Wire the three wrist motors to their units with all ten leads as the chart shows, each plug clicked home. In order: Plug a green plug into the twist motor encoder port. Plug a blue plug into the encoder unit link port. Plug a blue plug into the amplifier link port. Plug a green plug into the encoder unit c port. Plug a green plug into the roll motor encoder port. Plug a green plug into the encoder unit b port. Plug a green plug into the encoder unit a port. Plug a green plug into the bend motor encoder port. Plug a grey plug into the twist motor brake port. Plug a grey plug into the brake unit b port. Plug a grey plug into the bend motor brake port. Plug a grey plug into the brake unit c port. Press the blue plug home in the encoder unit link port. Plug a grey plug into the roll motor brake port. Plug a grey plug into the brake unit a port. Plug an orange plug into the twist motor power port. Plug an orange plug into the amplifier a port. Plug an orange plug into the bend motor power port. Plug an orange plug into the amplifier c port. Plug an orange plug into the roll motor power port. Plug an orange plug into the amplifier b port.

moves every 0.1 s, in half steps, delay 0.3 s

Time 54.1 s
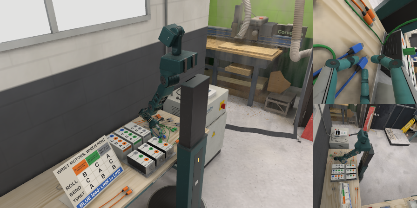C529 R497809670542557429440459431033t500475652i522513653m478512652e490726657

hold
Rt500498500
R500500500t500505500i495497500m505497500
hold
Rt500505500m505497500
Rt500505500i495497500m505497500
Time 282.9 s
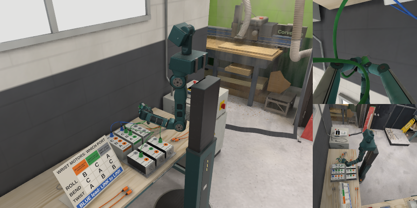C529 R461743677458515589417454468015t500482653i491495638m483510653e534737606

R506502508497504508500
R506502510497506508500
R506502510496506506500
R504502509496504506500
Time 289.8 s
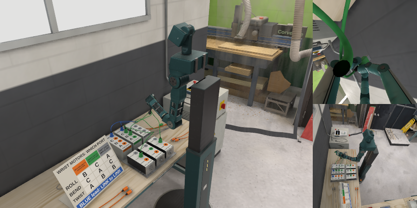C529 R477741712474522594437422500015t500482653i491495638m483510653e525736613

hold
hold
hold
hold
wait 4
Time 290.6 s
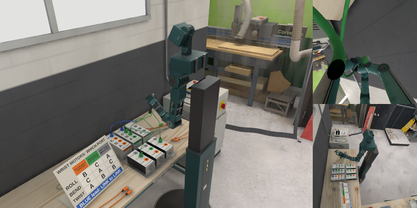C529 R478741714474522594437422500015t500482653i491495638m483510653e524736614

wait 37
R499496498
R497490497
R496488495
R497488497
R497488497
R497488497
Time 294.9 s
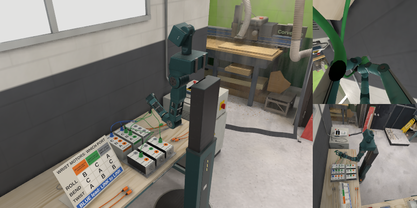C529 R478740713474522594437422500015t500482653i491495638m483510653e524736614

R497488497
R497488497
R497488497
R497490497
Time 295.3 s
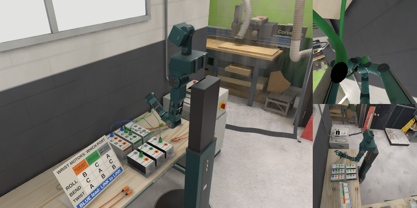C529 R477738713474522594437422500015t500482653i491495638m483510653e523736614

R498490496
R498488496
R498488496
R497488497
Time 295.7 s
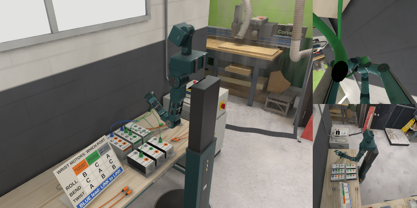C529 R476735712474522594437422500015t500482653i491495638m483510653e522736615

R497488497
R497488497
R497490497
R497488497
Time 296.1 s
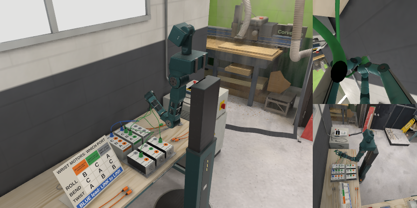C529 R476733711474522594437422500015t500482653i491495638m483510653e521736616

R497488497
R497488497
R497490497
R497490497
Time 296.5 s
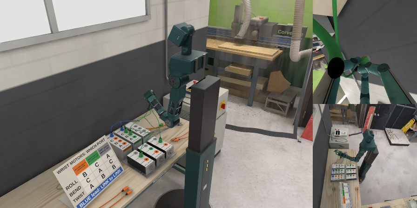C529 R475730711474522594437422500015t500482653i491495638m483510653e521736616

R497488497
R497488497
R495488498
R496488500
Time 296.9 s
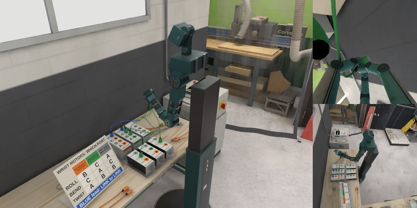C529 R474728710474522594437422500015t500482653i491495638m483510653e519735617

R497490499
R497490497
R497490497
R497488497
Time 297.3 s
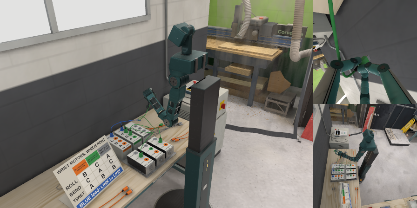C529 R473726709474522594437422500015t500482653i491495638m483510653e518735618

R498488496
R497490499
R497492499
hold
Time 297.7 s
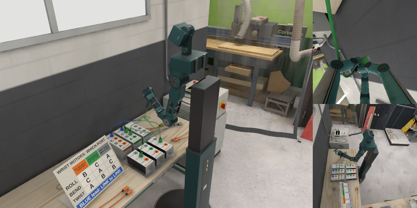C529 R473724709474522594437422500015t500482653i491495638m483510653e517735619

hold
hold
hold
hold
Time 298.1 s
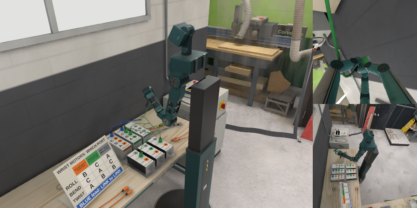C529 R472722709474522594437422500015t500482653i491495638m483510653e516735619

hold
hold
hold
hold
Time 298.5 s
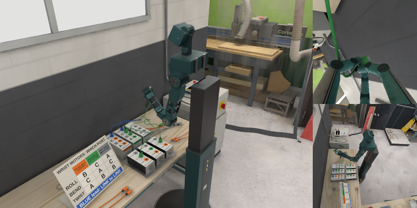C529 R472722708474522594437422500015t500482653i491495638m483510653e516735619

hold
hold
hold
hold
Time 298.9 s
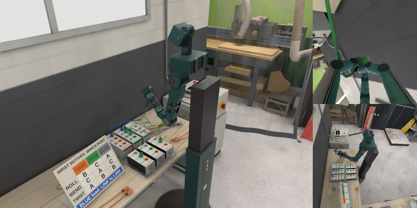C529 R472722708474522594437422500015t500482653i491495638m483510653e516735619

hold
R496504491500496494500
R493510479502492488500
R488514466503488481500
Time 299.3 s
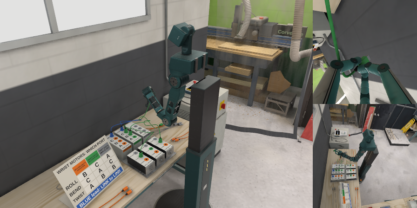C529 R472722708474522594437422500015t500482653i491495638m483510653e516735619

R484516457503484477500
R482518451504482474500
R483520453506482474500
R482520456506482474500
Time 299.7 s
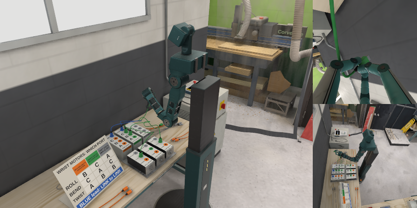C529 R471724705471523593431427496015t500482653i491495638m483510653e518735617

R483520455504482474500
R483518453504482474500
R485518452505480476500
R485518452505480476500
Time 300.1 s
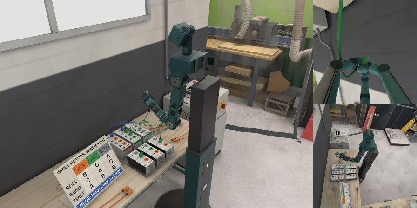C529 R467728694463526589420442484015t500482653i491495638m483510653e523736611

R486516452505480476500
R487516453504480474500
R487516453507480475500
R486516456507480475500
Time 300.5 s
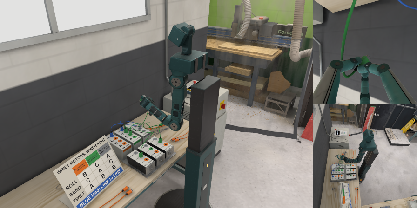C529 R463732684456530585414458470015t500482653i491495638m483510653e528737608

R484516457505480476500
R486518456505480476500
R487518453507480475500
R488518455508480477500
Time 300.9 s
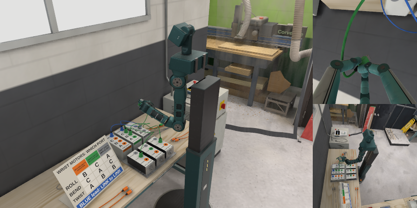C529 R460735674450535580413476456015t500482653i491495638m483510653e533737606

R489518457508480477500
R489518459508478477500
R491518456508478477500
R489518457508480477500
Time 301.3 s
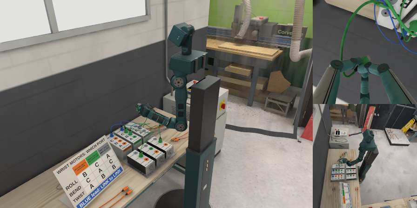C529 R458739664446540574418494443015t500482653i491495638m483510653e536737606

R486520456508480477500
R485518454508478477500
R487518453508478477500
R489518453508478477500
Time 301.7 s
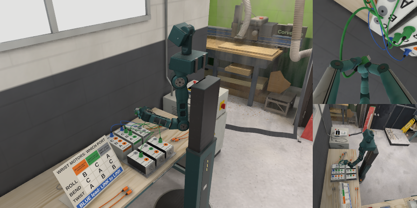C529 R455743655442545568428511432015t500482653i491495638m483510653e539736607

R491520452508478477500
R490520454509478479500
R488518460509480481500
R490518472507486486500
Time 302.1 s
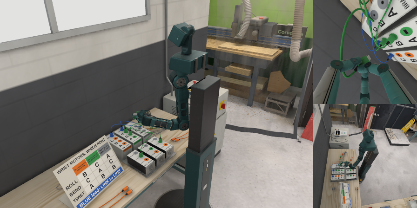C529 R452747645440551562442526423015t500482653i491495638m483510653e540736609

R493520483503492492500
R496522491500496496500
R500522494500496496500
R500524496498498494500
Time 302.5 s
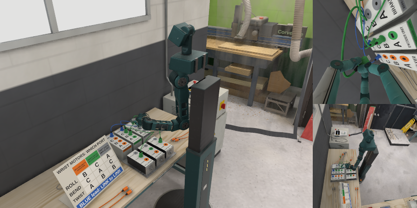C529 R450751636440555558457539418015t500482653i491495638m483510653e539736610

R502528499495498493500
R501530502493500494500
R501532502493500494500
R501530502492500492500
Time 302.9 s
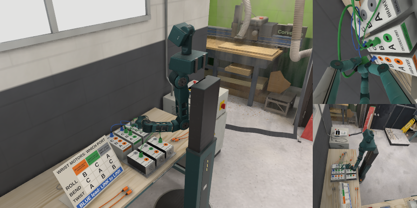C529 R450756635440557556461540417015t500482653i491495638m483510653e539736610

R503530501494500492500
R503530503494500492500
R503530503493500494500
R503530503493500494500
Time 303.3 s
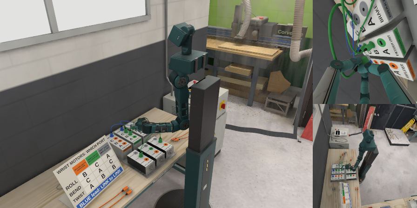C529 R450763635443563553463538415015t500482653i491495638m483510653e539736610

R503528503495500493500
R503518501496500495500
hold
R500500500
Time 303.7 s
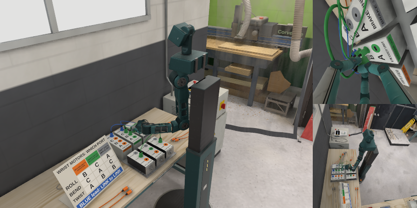C529 R451770636446568550465536414015t500482653i491495638m483510653e539736609

hold
hold
R500506500503498501500
R500512500503496503500
R501514502503494503500
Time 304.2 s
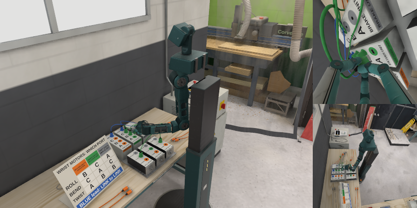C529 R451772636448570549466535413015t500482653i491495638m483510653e539736609

R501512502503494503500
R501512502506494504500
R500514500506494504500
R498510501
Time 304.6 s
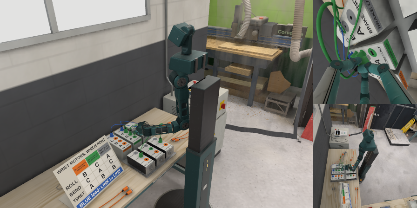C529 R451774636445568549468537413015t500482653i491495638m483510653e540736610

R498508501
R498506501
R500506500
R500504500
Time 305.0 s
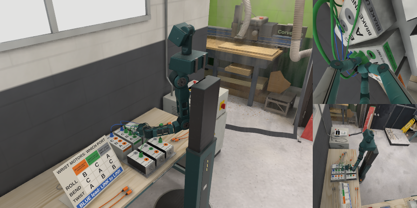C529 R451777636442565549470539413015t500482653i491495638m483510653e542736610

hold
hold
R500500500
R500502500
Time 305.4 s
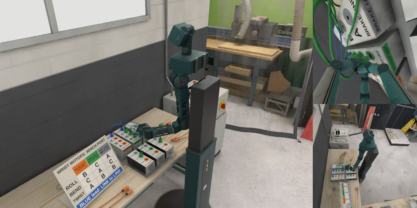C529 R451778636442565549470539413015t500482653i491495638m483510653e541736610

R502502499
R502502499
R502502499
R502502499
R502504499
hold
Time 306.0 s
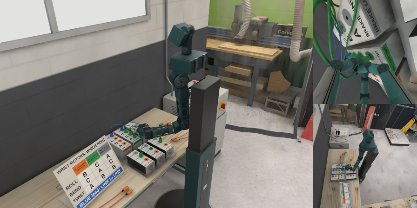C529 R451778636442565549470539413015t500482653i491495638m483510653e542736610

R500504500
hold
R500504500
R499504498
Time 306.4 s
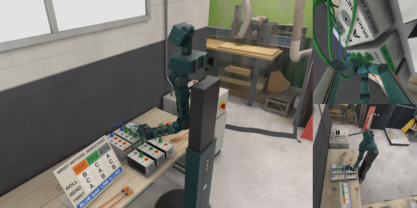C529 R451779636442565549470539413015t500482653i491495638m483510653e542736610

R499504498
R500504500
R500506500
hold
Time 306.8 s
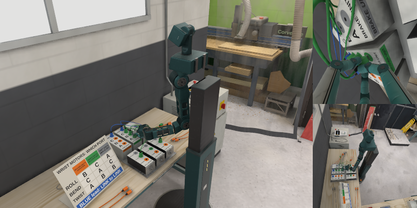C529 R451779636442565549470539413015t500482653i491495638m483510653e541736610

R498506501
hold
R500500500500500500500
hold
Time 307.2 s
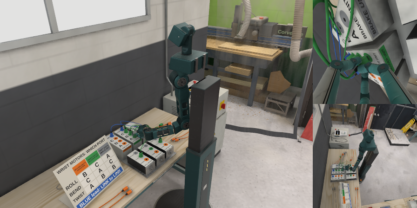C529 R451780636442565549470539413015t500482653i491495638m483510653e541736610

hold
hold
hold
hold
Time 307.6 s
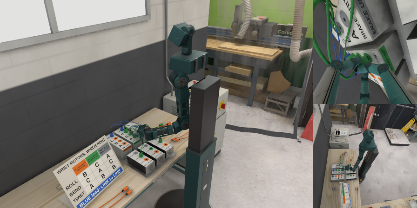C529 R451780636442565549469539413015t500482653i491495638m483510653e541736610

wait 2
R500502500
R500504500
R498506501
R498506501
R500508500
hold
R498510501
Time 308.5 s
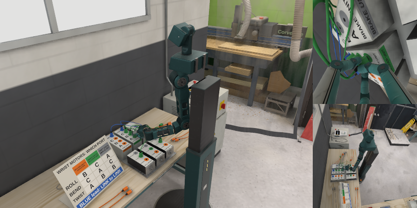C529 R451780636442564549469539413015t500482653i491495638m483510653e541736610

R498510501
R500512500
hold
R499514503
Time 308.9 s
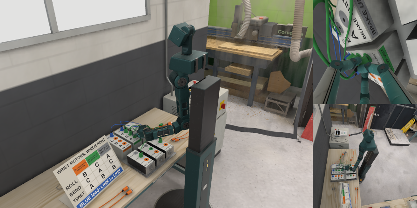C529 R451780636441564550469539413015t500482653i491495638m483510653e541736610

hold
R498516501
hold
R498514501
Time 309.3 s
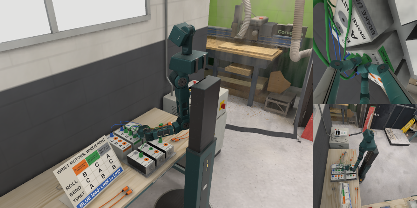C529 R451781636441564550469539413015t500482653i491495638m483510653e541736610

R501514502
hold
hold
R499512503
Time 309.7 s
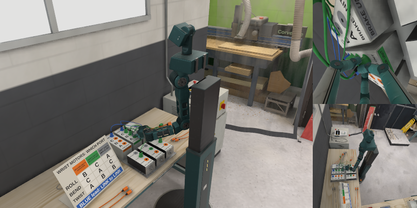C529 R451782636441564550469539413015t500482653i491495638m483510653e541736610

R499510503
R501508502
R500506500497500497500
R500504500
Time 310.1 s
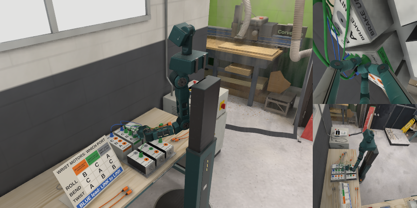C529 R451782636441564550469539413015t500482653i491495638m483510653e541736610

R501502502
R501500502
R500498500
R500498500
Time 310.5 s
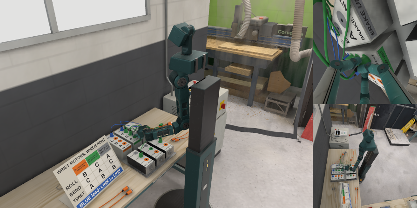C529 R451781636442565549469538413015t500482653i491495638m483510653e541736610

R500496500500500500500
hold
R500494500
hold
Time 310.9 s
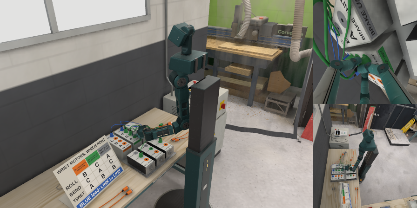C529 R451781636442565549470538413015t500482653i491495638m483510653e541736610

hold
hold
hold
hold
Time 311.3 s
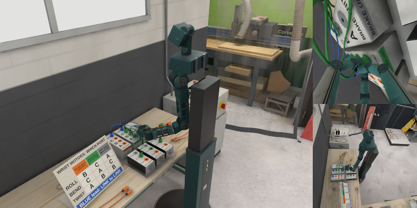C529 R451781636442566549470538413015t500482653i491495638m483510653e541736610

hold
R502500499500500500500
hold
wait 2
R500500500
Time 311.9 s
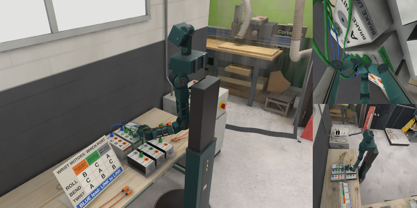C529 R451781636442566549470538413015t500482653i491495638m483510653e541736610

hold
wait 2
R500496500495500493500
R500492500491500489500t500519491m525486485
R500490500488500486500t500507497m509495496
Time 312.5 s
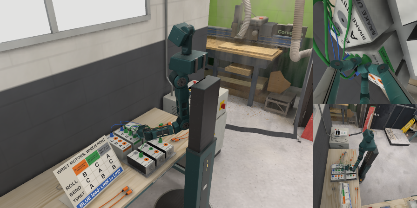C529 R451781636442566549470538413015t500482653i491495638m483510653e541736610

R502490499488500486500t500499500m499500500
R502492499487500484500t500499500i501501501
R501492502487500484500t500499499i502501500m499501499
R500494500487500484500t500498499i503502500m499501499
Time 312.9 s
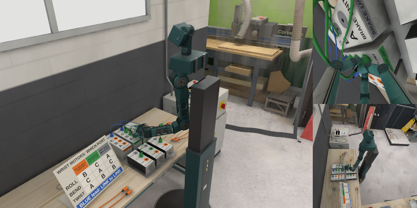C529 R451781636447572545473535410016t500481653i491495638m483510653e540736609

R500496500488500486500t500497499i503502500m498501499
R498498501488500486500
R498498501487500484500t500499500i502501501
R498496501485500485500t500502500i512507507m501499500
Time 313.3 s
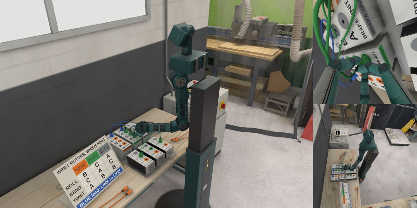C529 R451779636456582537476529407019t500479653i493496638m480512653e537736608

R498496501488500486500t500499500i519511511m499500500
R498498501492500490500t500498500i521512511
Ri516509507
Ri510506504
